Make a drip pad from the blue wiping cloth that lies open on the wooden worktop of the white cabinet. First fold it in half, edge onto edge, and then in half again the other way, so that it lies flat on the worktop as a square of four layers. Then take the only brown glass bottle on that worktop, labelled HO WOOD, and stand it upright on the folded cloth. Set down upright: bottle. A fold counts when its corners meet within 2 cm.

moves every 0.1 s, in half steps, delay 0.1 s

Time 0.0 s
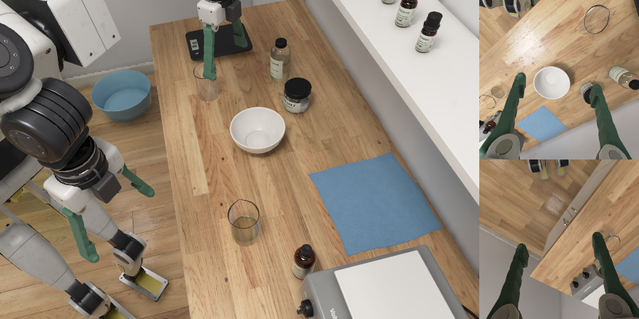C553 R445642323500600500553500585124e395551270 L487647433500600500553500585124e449556494

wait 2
L502500500
L504502500498500500500
L508502501496502500500
L510504503494502497500
L512506503492502497500
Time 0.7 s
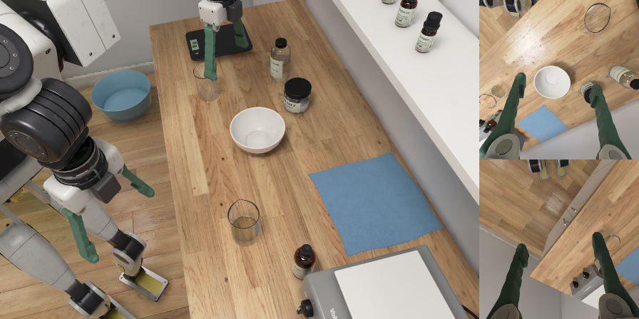C553 R445642323500600500553500585124e395551270 L488647433500600498554501584124e449557495

L514506503492502497500
L518506502492502497500
L518510502490504495500e496526520
L522512502488506495500
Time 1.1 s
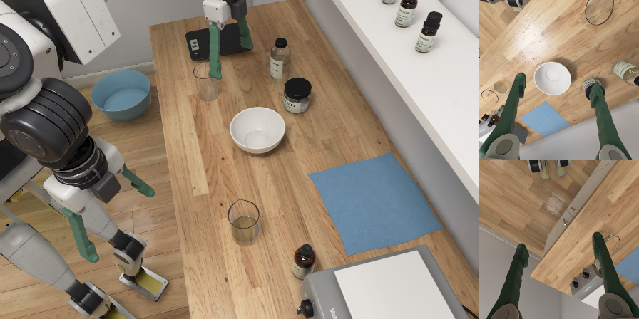C553 R445642323500600500553500585124e395551270 L492648433502600491556506583124e448564501

L524514500488506495500
L524516498488506495500
L526518497487508493500
L529520493487508493500
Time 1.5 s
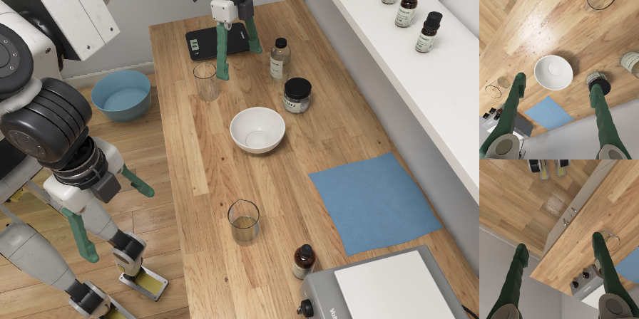C553 R444642323500600500553500585124e395551270 L496651433505598483559511580124e449571504

L529522491487510493500e508554517
L529524487487512493500e513560515
L530526483487512493500e517562510
L532528479489512491500e519564508
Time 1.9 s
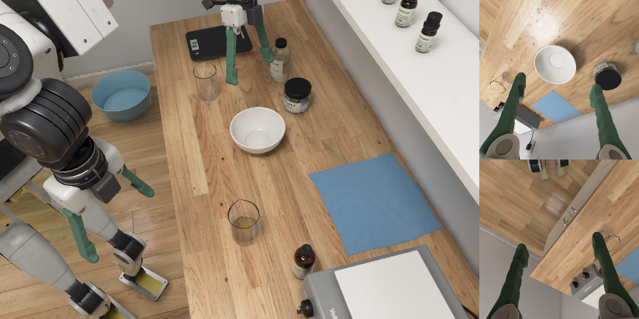C553 R444642323500600500553500585124e395551270 L504657431508595471567516572124e451587510

L531530473489514491500e524564500
L531530467489516489500e524562496
L532530461491518489500e531562491
L533530455491520489500e533556487
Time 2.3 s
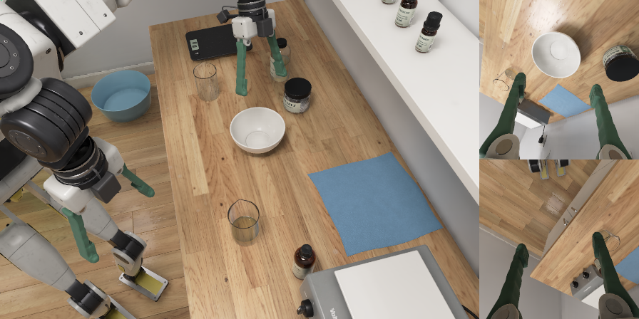C553 R445642323500600500553500585124e395551270 L511663424511592461576517562124e457601509

L531530449493522487500e536552481
L532526445493522485500e539550476
Re500500500 L528524440495522485500e541546470
L526522436497524486500e544538464
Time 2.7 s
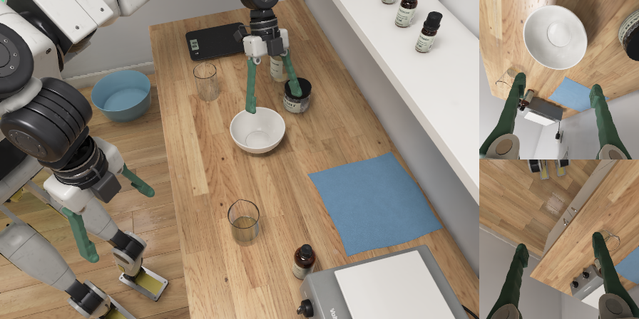C553 R445642323500600500553500585124e395551270 L518670413512588454587513547124e466612504

L529520429498528484500e548534457
L527518428500526484500e547528454
L523512430502526482500e543522454
L521508430502526480500e543516450
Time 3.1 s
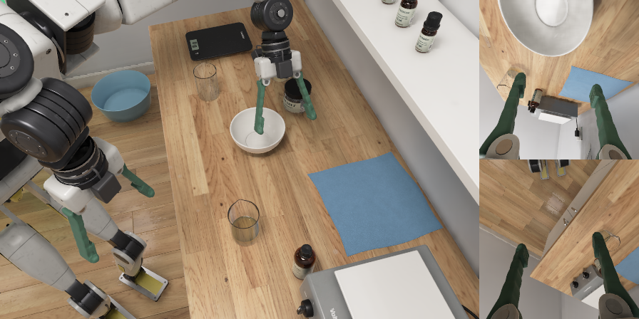C553 R445642323500600500553500585124e395551270 L524674398512586451596503529124e476619493

L521506432504526480500e541508450
L521502432506526480500e541502446
L521498434506524480500e537498447
L516496437506524480500e533494449
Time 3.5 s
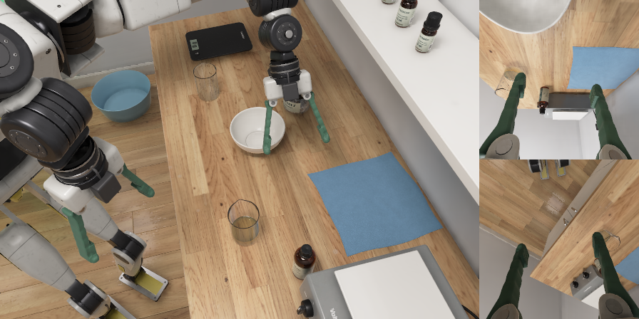C553 R444642323500600500553500585124e395551270 L528675385514586451599490510124e484620484

L516494441508524479500e531492449
L515492445508522479500e529486451
L515490449508520479500e527480450
L515486453510520481500e522478456
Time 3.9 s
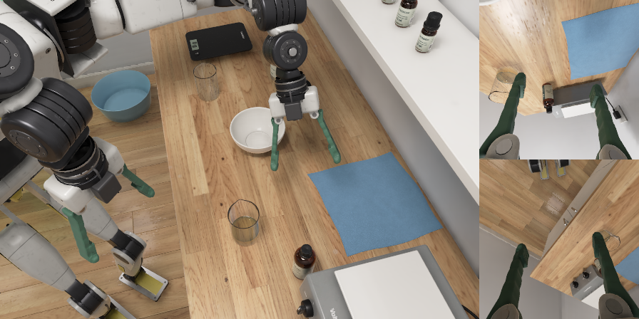C553 R445642323500600500553500585124e395551270 L532674370519587454596473489124e492617470

L516486457510518481500e520478456
L514486463510516483500e516480463
L511486467508516485500e513480465
L513486471508514485500e511480469
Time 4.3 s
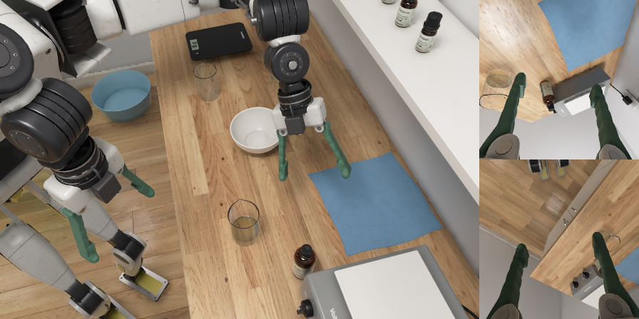C553 R445642323500600500553500585124e395551270 L535671362524587457589463475124e495613463

L512488477508512485500e509482475
L508488479507510489500e509486475
L508490483505508490500e506486478
L505492486505506492500e503488486
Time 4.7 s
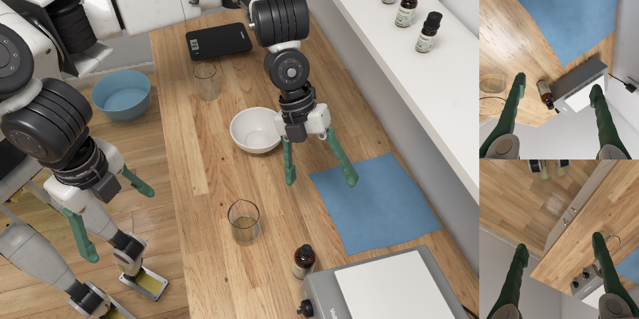C553 R445642323500600500553500585124e395551270 L537668356529587459582456464124e498609456

L505494492503504494500e503492488
L502500496502502496500e500494496
Le500496498
hold
